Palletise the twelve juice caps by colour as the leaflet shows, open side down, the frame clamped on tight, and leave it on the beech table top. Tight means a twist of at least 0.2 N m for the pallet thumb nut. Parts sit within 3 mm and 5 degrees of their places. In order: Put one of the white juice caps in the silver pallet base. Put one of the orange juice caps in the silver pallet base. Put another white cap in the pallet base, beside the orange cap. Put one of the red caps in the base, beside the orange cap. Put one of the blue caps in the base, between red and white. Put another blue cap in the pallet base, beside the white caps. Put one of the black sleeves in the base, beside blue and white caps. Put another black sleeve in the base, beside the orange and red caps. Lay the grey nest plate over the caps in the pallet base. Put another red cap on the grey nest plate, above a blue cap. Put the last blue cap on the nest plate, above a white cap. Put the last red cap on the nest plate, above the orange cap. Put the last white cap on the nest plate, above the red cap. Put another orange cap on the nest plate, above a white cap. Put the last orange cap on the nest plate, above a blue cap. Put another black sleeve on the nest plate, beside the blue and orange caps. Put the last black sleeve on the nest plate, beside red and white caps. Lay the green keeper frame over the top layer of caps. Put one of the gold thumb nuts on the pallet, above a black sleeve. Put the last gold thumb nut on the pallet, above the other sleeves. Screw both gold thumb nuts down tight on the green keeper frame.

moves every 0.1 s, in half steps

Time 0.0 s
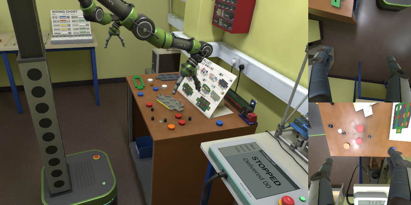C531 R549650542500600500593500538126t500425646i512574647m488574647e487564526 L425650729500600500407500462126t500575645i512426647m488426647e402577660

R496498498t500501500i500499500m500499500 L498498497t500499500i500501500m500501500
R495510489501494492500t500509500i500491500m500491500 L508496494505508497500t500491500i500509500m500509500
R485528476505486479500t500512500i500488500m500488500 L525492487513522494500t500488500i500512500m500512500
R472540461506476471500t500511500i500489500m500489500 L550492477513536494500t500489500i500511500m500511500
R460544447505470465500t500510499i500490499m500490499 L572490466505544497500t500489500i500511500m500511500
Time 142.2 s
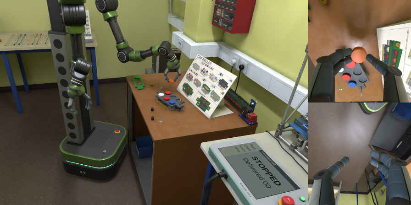C531 R407678528515599496574491567050t500466646i512533646m488533646e384659615 L536678634497600500600503506031t500524645i512475646m488475646e453651680

L493504353497530500500
L506508356497530500500
L516516366497528500500
L515534401499522498500
L510552439499514498500
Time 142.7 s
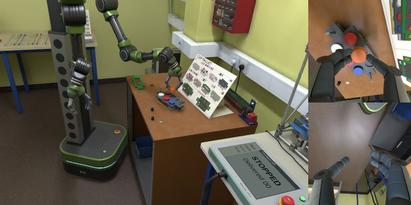C531 R407678528515599497574491567050t500466646i512533646m488533646e384659615 L538682608497600501599503488031t500524645i512475646m488475646e459644667

L505560472499508498500
L501554492
L499536498
L498520501
hold
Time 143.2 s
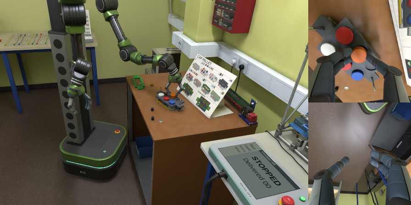C531 R407678528515599497574491567050t500466646i512533646m488533646e384659615 L538690606497600501599503485031t500524645i512475646m488475646e459643666

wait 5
L500498503
hold
hold
L502498503500500503500
L507498503498500504500
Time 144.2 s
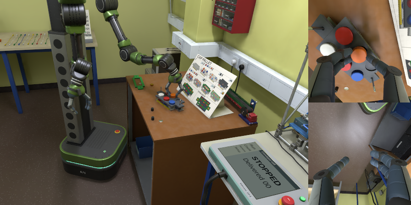C531 R407678528515599497574491567050t500466646i512533646m488533646e384659615 L538690606497600500599503485031t500524645i512475646m488475646e459643666

L507504503
L504508502
L501512502
L498510501
L498508501
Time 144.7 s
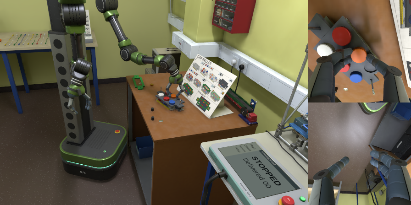C531 R407678528515599497574491567050t500466646i512533646m488533646e384659615 L539692606495600500599504485031t500524645i512475646m488475646e460643666

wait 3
L500498503t500491498i500508498m500508498
L500496503t500497499i500503499m500503499
L500494503t500501500i500499500m500499500
L498490501t500502500i500498500m500498500
L498482501t500503500i500497500m500497500
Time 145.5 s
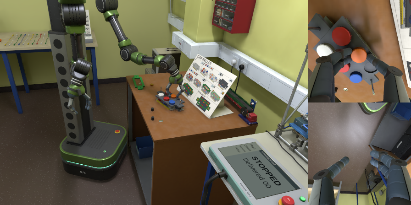C531 R407678528515599497574491567050t500466646i512533646m488533646e384659615 L539692606495600500599504485035t500526645i512474646m488474646e460643666

L498470501t500504500i500496500m500496500
L497448507t500505500i500496500m500495500
L494430516500498500500t500504500m500497500
L482428547500494500500t500503500
L466438583500490500500
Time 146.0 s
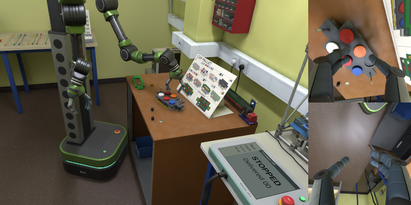C531 R407678528515599497574491567050t500466646i512533646m488533646e384659615 L539683608496600500599504486045t500531645i512469646m488469646e460643666

L456454614500488500500
L453464631500488500500
L460472644501488502500
L469478647501488502500
L487484651503488500500
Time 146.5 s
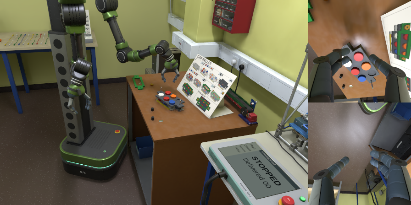C531 R407678528515599497574491567050t500466646i512533646m488533646e384659615 L531675632496600499600504494046t500532645i512469646m488469646e451652679

L504488651503490500500
L525490646503490500500
L543492641502490499500
L564498631502490499500
L579502625502490499500
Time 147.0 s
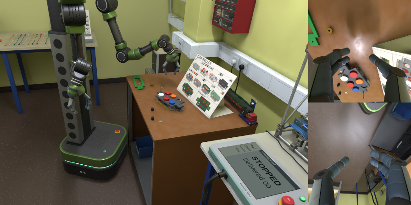C531 R407678528515599497574491567050t500466646i512533646m488533646e384659615 L536674659496600499600504501046t500532645i512469646m488469646e449655689

L595504614
L608504605500492500500
L619506592502492499500
L625508583502492499500
L629510571500494497500
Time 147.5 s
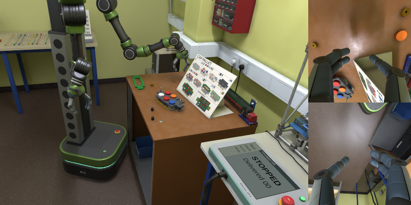C531 R407678528515599496574491567050t500466646i512533646m488533646e384659615 L557675679496600500600504506046t500532645i512469646m488469646e463649694

L632512561500494497500
L635514552500494497500
L636518546500494497500
L628526539
L612534531500496497500
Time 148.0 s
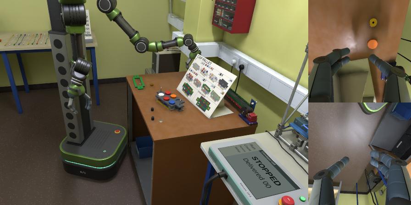C531 R407678528515599496574491567050t500466646i512533646m488533646e384659615 L583679689496600500599504510046t500532645i512469646m488469646e483635696

L575528520
L540518511
hold
hold
hold
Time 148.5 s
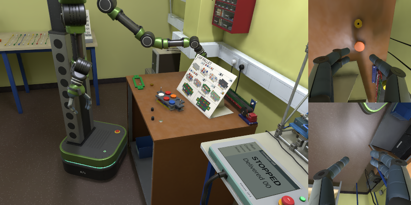C531 R407678528515599496574491567050t500466646i512533646m488533646e384659615 L593683692496600500599504511046t500532645i512469646m488469646e491626697

hold
L499500498
R498510501e499510498 L499508498e503508500
R497526500e499528498 L499524498e503524500
R497546500e500544500 L497542500e503540500
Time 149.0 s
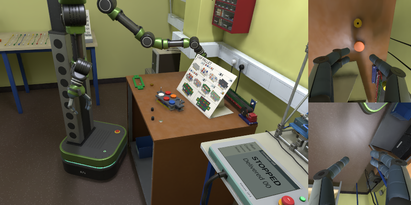C531 R407679528515599496574491567050t500466646i512533646m488533646e384660615 L593684692497600500599503511046t500532645i512469646m488469646e491627697

R497554500e499554498 L498552501e503550500
R500552500e500556497 L498550501e503552500
R498538501e500542497 L498536501e503540500
hold
hold
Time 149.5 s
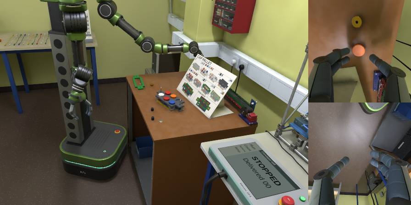C531 R407688528515599496574491567050t500466646i512533646m488533646e384669615 L593693692497600500599503511046t500532645i512469646m488469646e491636697

R497502500
hold
hold
hold
L497502500t500501500i500499500m500498500
L494516499t500506500i500494500m500494500
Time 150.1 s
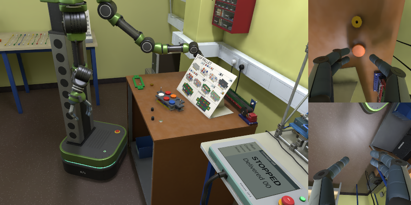C531 R407688528515599496574491567050t500466646i512533646m488533646e384669615 L593693692497600500599503511047t500533645i512469646m488468646e491636697

L493532497
L494542499
L497542500
L497530500
hold
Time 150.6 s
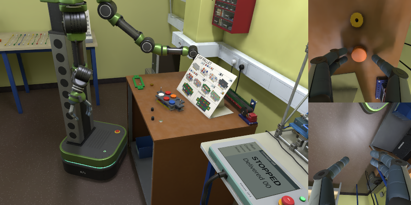C531 R407688528515599496574491567050t500466646i512533646m488533646e384669615 L593700692497600500599503511057t500538645i512463646m488463646e491636697

L497506500
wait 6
L497498500
hold
hold
Lt500492500i500508500m500508500
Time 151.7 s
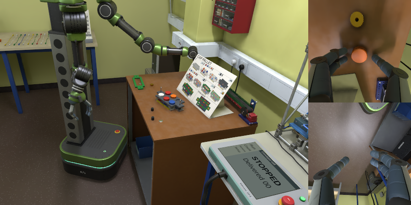C531 R407688528515599496574491567050t500466646i512533646m488533646e384669615 L593701692497600500599503511057t500538645i512463646m488464646e491637697

Lt500488500i500512500m500512500
Lt500488500i500512500m500512500
Lt500498500i500502500m500502500
Lt500491498i500507499m500507499
Lt500483494i500513496m500513496
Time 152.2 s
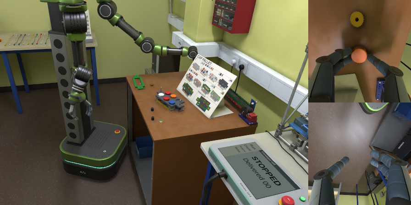C531 R407688528515599496574491567050t500466646i512533646m488533646e384669615 L593701692497600500599503511034t500525645i512474646m488475646e491637697

Lt500478492i500518495m500518495
Lt500481493m500516495
L497496500i500517495
L497494500t500482494
L497478500t500483495m500515496
L497450500i500516496m500514496
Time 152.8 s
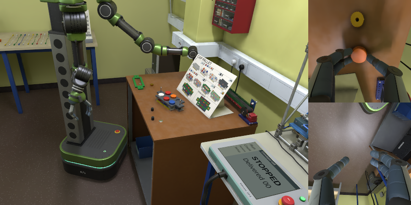C531 R407688528515599496574491567050t500466646i512533646m488533646e384669615 L592700692497600500599503511031t500524644i512475646m488476646e491637697

L479428495
L446418487t500483494i500515495m500513496
L411424475500502500500t500484495i500514496
L382436466t500485495m500512497
L369448458498504501500i500513496
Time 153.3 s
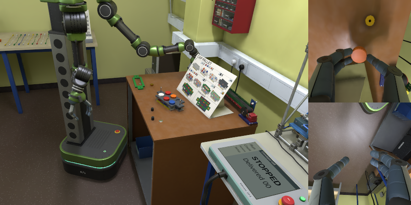C531 R407688528515599496574491567050t500466646i512533646m488533646e384669615 L583687689498600500599502511031t500524644i512475646m488476646e482646696

L363454452500504503500t500486496m500511497
L366460446500504503500
L370466438500504503500
L376470426500506503500
L384474416501506502500i500512496
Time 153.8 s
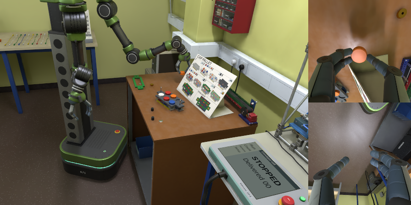C531 R407688528515599496574491567050t500466646i512533646m488533646e384669615 L558679678498600499600502508031t500524644i512475646m488476646e464659693

L393476404501506502500t500487496
L402478393501508502500
L414482382500508503500
L427484373498508501500
L442488367498508501500
